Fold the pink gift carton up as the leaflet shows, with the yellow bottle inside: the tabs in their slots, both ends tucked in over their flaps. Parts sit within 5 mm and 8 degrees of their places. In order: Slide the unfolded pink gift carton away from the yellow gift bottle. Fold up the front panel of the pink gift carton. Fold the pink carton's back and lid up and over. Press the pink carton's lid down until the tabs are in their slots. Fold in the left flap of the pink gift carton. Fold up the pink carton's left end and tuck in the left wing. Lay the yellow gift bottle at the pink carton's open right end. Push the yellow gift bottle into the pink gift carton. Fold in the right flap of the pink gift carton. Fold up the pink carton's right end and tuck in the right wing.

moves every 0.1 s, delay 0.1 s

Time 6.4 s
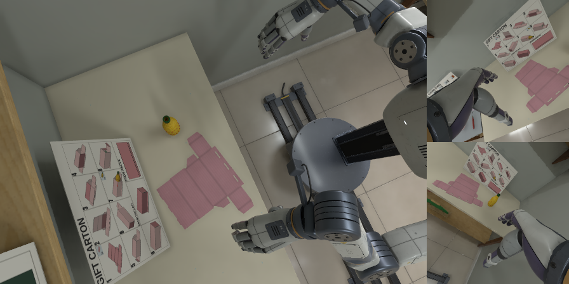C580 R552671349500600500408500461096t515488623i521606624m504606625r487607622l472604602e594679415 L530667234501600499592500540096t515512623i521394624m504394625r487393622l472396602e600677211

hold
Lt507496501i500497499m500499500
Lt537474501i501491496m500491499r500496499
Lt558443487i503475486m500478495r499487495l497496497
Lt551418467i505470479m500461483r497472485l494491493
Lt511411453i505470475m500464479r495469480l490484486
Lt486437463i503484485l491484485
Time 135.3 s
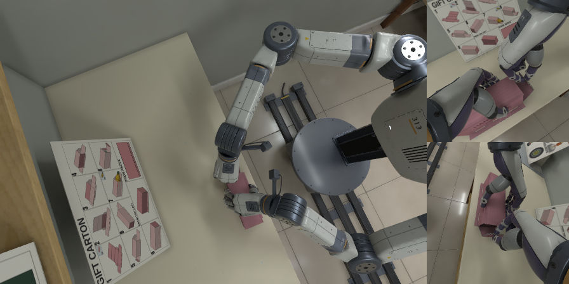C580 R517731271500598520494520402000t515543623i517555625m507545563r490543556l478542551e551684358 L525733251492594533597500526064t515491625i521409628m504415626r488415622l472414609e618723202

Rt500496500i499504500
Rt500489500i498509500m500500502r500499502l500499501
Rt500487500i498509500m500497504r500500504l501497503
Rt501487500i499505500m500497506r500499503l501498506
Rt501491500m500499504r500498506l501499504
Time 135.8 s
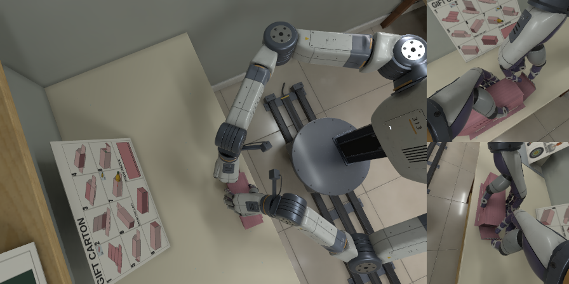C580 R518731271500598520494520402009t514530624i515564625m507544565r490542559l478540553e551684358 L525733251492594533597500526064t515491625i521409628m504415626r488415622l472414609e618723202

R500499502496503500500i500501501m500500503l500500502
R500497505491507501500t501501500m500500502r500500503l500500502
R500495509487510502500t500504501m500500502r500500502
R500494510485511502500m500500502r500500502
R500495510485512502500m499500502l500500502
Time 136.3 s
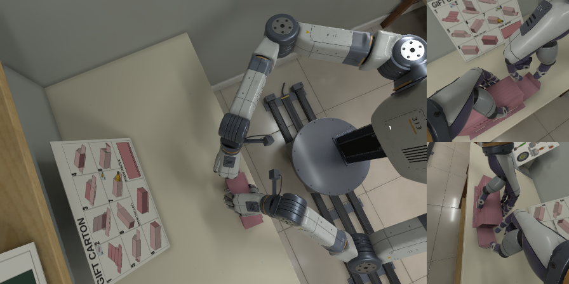C580 R518730273500600507484506402013t515526624i515565626m507543570r490541564l478540557e553685365 L525733251492594533597500526064t515491625i521409628m504415626r488415622l472414609e618723202

R499496511485512502500m499500502r500500502
R499498511485511502500m500500502
R498500511485511502500m500500502
R498501511485512502500l501499501
R498501511485512503500m500501502
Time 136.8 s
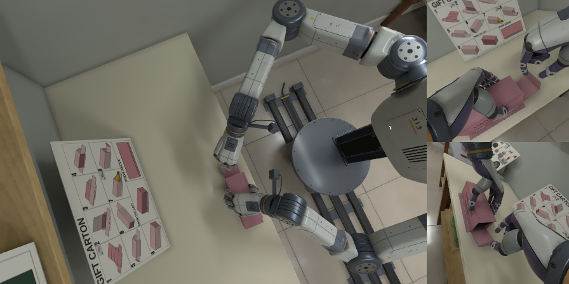C580 R517728277494598480464480409011t515528625i515565626m506542573r490541566l478540559e560690382 L525733251491594533597500526064t515491625i521409628m504415626r488415622l472414609e618723202

R498503510485511503500
R498504510485511502500
R498506510485512502500
R499507509485512502500
R500507508485511502500
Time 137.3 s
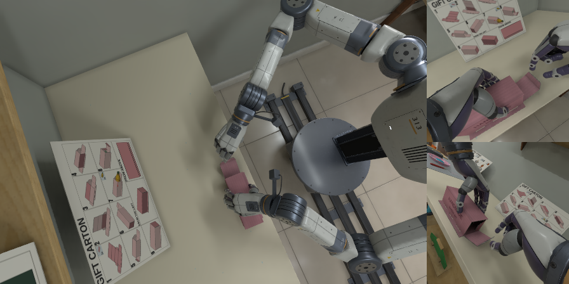C580 R516730281483589458448456427012t515528625i515565626m506543574r490540566l479539560e569694394 L525733251492594533597500526064t515491625i521409628m504415626r488415622l472414609e618723202

R500508507485511502500
R499510506485511503500
R500511504485512503500
R500512503485512502500
R500512502485512502500
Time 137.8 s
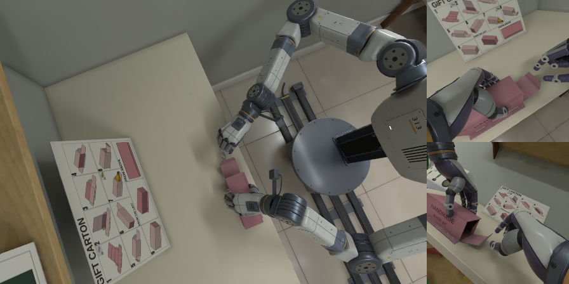C580 R515733283470574440439437453012t515528625i515565626m506543574r490540566l479539560e580711398 L525733251492594533597500526064t515491625i521409628m504415626r488415622l472414609e618723202

R500512501485512503500
R501512499485512503500
R501513498485512502500
R501513497485513502500
R501511498488510502500
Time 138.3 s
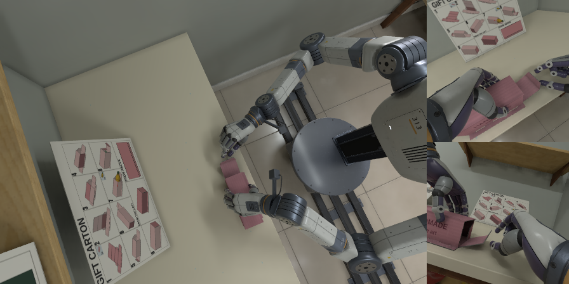C580 R515738283454556431435426484012t515528625i515565626m506543574r490540566l479539560e602742385 L525733251492594533597500526064t515491625i521409628m504415626r488415622l472414609e618723202

R501507499
R499502499498502501500
hold
R500500499
hold
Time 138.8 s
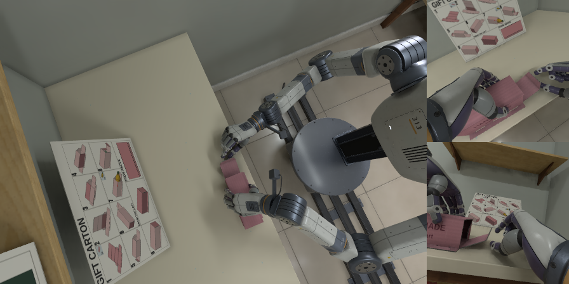C580 R515740282448549430435424495012t515528625i515565626m506543574r490540566l479539560e614752373 L525733251492594533597500526064t515491625i521409628m504415626r488415622l472414609e618723202

R501501498494501499500
R502502495487502499500
R503503493483503498500
R503503493485503499500
R502499494495502501500
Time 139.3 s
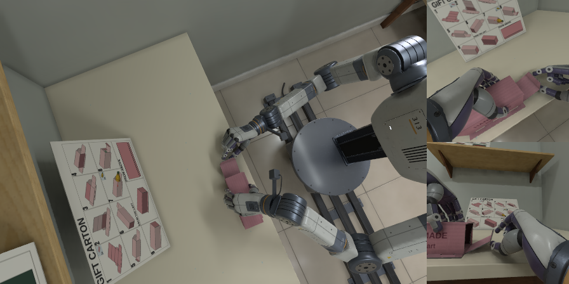C580 R516740280447537424434426510012t515528625i515565626m506543574r490540566l479539560e621757364 L525733251492594533597500526064t515491625i521409628m504415625r488415622l472414609e618723202

R502494495505501504500
R502490496511500505500
R502491496513500505500
R501492496513500505500
R502494495513500505500
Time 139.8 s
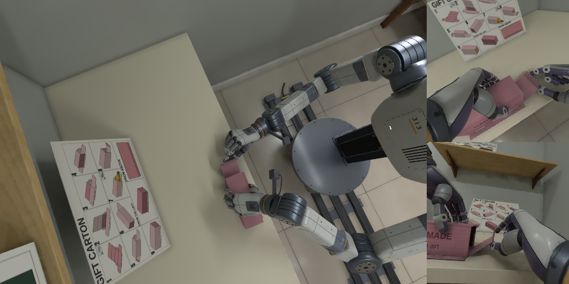C580 R517737278443542429439421502012t515528625i515565626m506543574r490540566l479539560e621757362 L525733251492594533597500526064t515491625i521409628m504415625r488415622l472414609e618723202

R502494495513500505500e483492515
R502495495513500506500
R502495495513500506500
R502496495514500505500
R501496494515500505500
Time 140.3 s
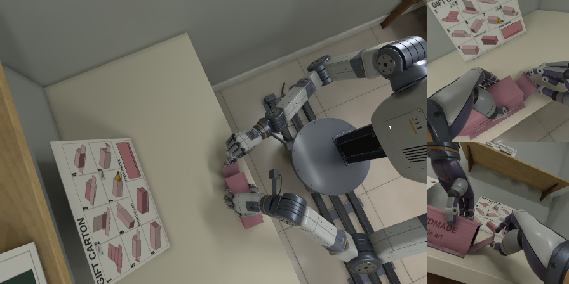C580 R518735276438551441447417483012t515528625i515565626m506543574r490540566l479539560e613754368 L525733251492594533597500526064t515491625i521409628m504415625r488415622l472414609e618723202

R502498494515499506500
R502499493516499507500
R503499493516500507500
R503500492516500506500i499500499
R504502491515500505500t500501499
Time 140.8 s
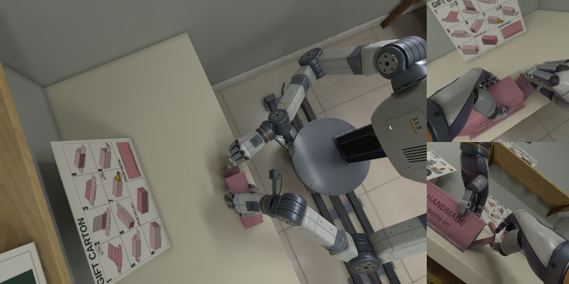C580 R519734273432558456456419460012t515528625i515566626m506543574r490540566l479539560e603749373 L525733251492594533597500526064t515491625i521409628m504415625r488415622l472414609e618723202

R503503490511500504500
R503503490i500498500
R503503492t501502500i500499500
R502502494t501508499i501493499m500500499r500500498l500500499
R501502496498500499500t502514496i502487496m500500497r500500497l501500497
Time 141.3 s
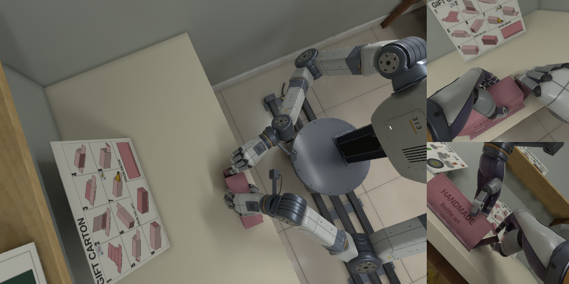C580 R520735269429560463460423450012t514528624i515567625m507544574r490540566l479539560e599747372 L525733251491594533597500526064t515491625i521409628m504415625r488415622l472414609e618723202

R500502496496500498500t503514496i502485496
R500502497492500496500t503510497i502490497m500500497r500500497l501501497
R500501498489500495500t504506499i501494499m500500497r500500497l501500497
R500500499488500495500t505504500i501497500m500500497
R500499499489500496500t504502500i500498500m500500497r500500497l500500498
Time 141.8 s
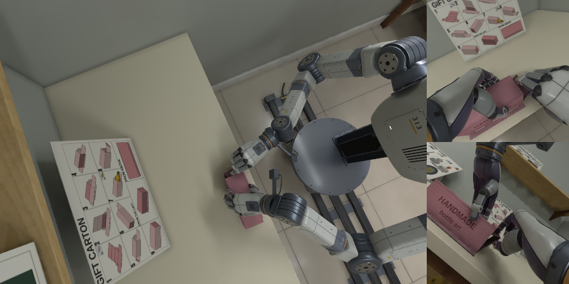C580 R521735268432559456456420460004t512534623i516562624m507544570r490540562l479539555e602750369 L525733251491594533597500526064t515491625i521409628m504415625r488415622l472414609e618723202

R500499498490500496500t504501500i500499499m500500497l500501498e509506494
R500498499491500496500t503500500i499500499r500501498l500501499
R500497499491500497500t504500500m499500500r500501500l500501500
R500495499492500497500t503500500i499500500m500500502r500501501l500500502
R500493498495500498500r499500502
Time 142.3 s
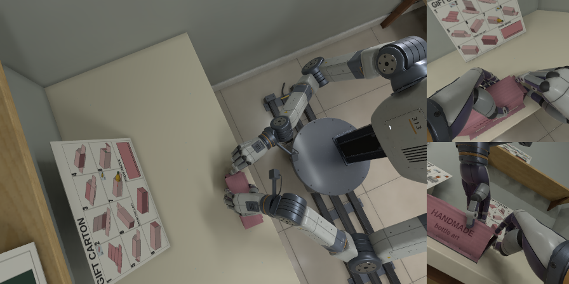C580 R521734267436555446451417473007t512531624i515563624m506544567r491541560l479540554e607753366 L525733251492594533597500526064t515491625i521409628m504415625r488415622l472414609e618723202

R501492497496500499500t503503500i500498500
R502493496497500499500t504499501i500501501m500501504r500500504l500500503
R502494496497500499500t506500501
R502495496l500500503
R502497496t507502500i500501500m499500502r500500502
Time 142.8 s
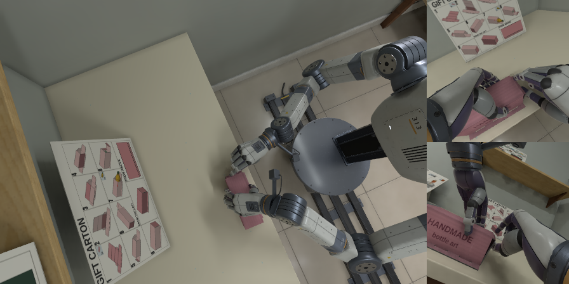C580 R521732266437554443449417478014t511526625i515565625m507544572r490541564l478540558e608754364 L525733251492594533597500526064t515491624i521409628m504416625r488415622l472414609e618723202

R502498496t508503499
R501498498501500501500t508504499r500499501l500499501
R497496508505500502500m500500501r500499501
R492494519509500504500t507505499 L499501501
R489492527512500505500m500499501
